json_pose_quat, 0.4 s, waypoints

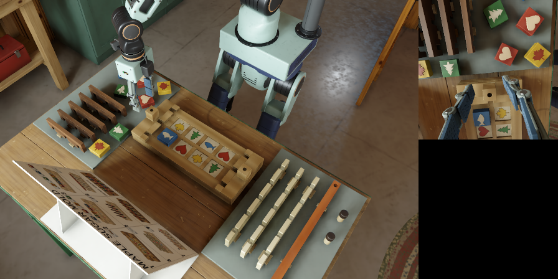R 447 -143 115, 0 0 -100, -99 -17 0, 60. Base. Camera 935 483 999, -46 -34 -82, -61 79 1
{"arm": {"position": [0.447, -0.143, 0.115], "rotation": [0.001, -0.764, 0.645, 0.000], "gripper": 0.060}, "base": [0.000, 0.000, 0.000]}

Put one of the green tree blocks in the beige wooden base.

{"arm": {"position": [0.412, -0.288, 0.073], "rotation": [-0.001, -0.827, 0.562, -0.001]}}
